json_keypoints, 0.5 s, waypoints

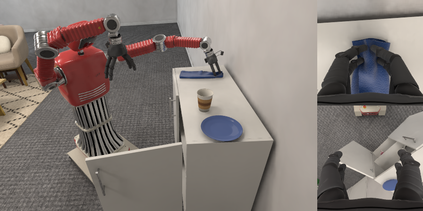R 543 -8 1069, 0 0 -100, 0 100 0, 126, tips 18 -74 147, 18 74 147, -18 74 147, -18 -74 147. L 655 741 828, 31 26 -91, 64 -77 0, 7, tips 18 8 147, 18 -15 147, -18 -23 147, -18 26 147. Camera 1391 -543 1494, -62 57 -55, 70 71 -6
{"right": {"points": [543.6, -7.8, 1189.0, 543.4, -80.8, 1068.9, 543.4, 65.3, 1069.0], "thumb": [18.4, -73.8, 146.7], "index": [18.4, 73.6, 146.7], "middle": [-18.4, 73.6, 146.7], "ring": [-18.4, -73.6, 146.7]}, "left": {"points": [617.9, 710.1, 938.2, 663.8, 730.7, 828.5, 646.8, 751.3, 828.4], "thumb": [18.4, 8.1, 147.0], "index": [18.4, -14.6, 146.7], "middle": [-18.4, -23.0, 147.0], "ring": [-18.4, 25.9, 146.8]}}

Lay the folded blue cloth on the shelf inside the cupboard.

{"right": {"points": [544.3, -7.0, 1188.6, 544.2, -80.1, 1068.6, 544.2, 66.0, 1068.6]}, "left": {"points": [598.4, 696.0, 983.9, 651.4, 726.7, 880.1, 638.6, 742.1, 880.1], "thumb": [18.4, 2.3, 147.0], "index": [18.4, -5.5, 146.8], "middle": [-18.4, -12.4, 147.1], "ring": [-18.4, 17.1, 146.8]}}
